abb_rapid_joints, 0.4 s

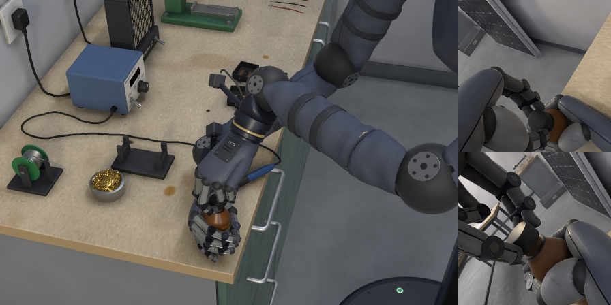R joints 11 14 -5 59 108 -66 -25, 498 -121 57, -18 98 -13, 98 18 0, 0, tips 15 41 119, 21 50 121, 5 46 121, -13 51 120, -28 79 110. L joints 57 -14 -87 68 19 -92 97, 503 -168 120, 0 -1 -100, -96 -26 0, 21, tips 14 -28 124, 23 -64 125, 6 -63 125, -10 -43 56, -22 -42 51. Torso joints 858. Camera 861 527 941, -36 -65 -67, -87 49 -1
T_ROB_R: MoveAbsJ [10.5,14.5,-4.6,58.6,108.5,-66.3,-24.6], vmax, fine, tool0;
T_ROB_R: g_MoveTo 0.0;
T_ROB_R: Set_thumb [14.9,41.5,119.4];
T_ROB_R: Set_index [21.4,49.6,121.5];
T_ROB_R: Set_middle [5.1,45.5,120.9];
T_ROB_R: Set_ring [-12.6,51.4,120.0];
T_ROB_R: Set_little [-27.9,78.8,109.7];
T_ROB_L: MoveAbsJ [56.7,-14.1,-86.6,67.5,18.9,-91.8,97.0], vmax, fine, tool0;
T_ROB_L: g_MoveTo 20.6;
T_ROB_L: Set_thumb [14.1,-28.3,124.3];
T_ROB_L: Set_index [23.2,-64.4,125.1];
T_ROB_L: Set_middle [5.8,-63.4,124.8];
T_ROB_L: Set_ring [-9.8,-43.0,55.7];
T_ROB_L: Set_little [-22.1,-41.9,50.9];
Set_torso [858.2];

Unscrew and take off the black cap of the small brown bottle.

T_ROB_R: MoveAbsJ [10.1,14.4,-4.5,59.3,108.3,-65.9,-24.7], vmax, fine, tool0;
T_ROB_R: Set_thumb [15.9,65.5,108.2];
T_ROB_R: Set_index [19.4,35.4,114.4];
T_ROB_R: Set_middle [5.1,43.1,119.5];
T_ROB_R: Set_ring [-12.3,50.8,120.2];
T_ROB_R: Set_little [-27.8,78.6,109.7];
T_ROB_L: MoveAbsJ [59.5,-16.5,-87.2,65.3,22.5,-96.5,102.3], vmax, fine, tool0;
T_ROB_L: g_MoveTo 4.4;
T_ROB_L: Set_thumb [17.3,-40.1,121.2];
T_ROB_L: Set_index [22.6,-60.8,124.1];
T_ROB_L: Set_middle [5.8,-60.5,123.6];
T_ROB_L: Set_ring [-9.9,-42.6,55.8];
T_ROB_L: Set_little [-21.7,-41.8,51.1];
Set_torso [857.3];
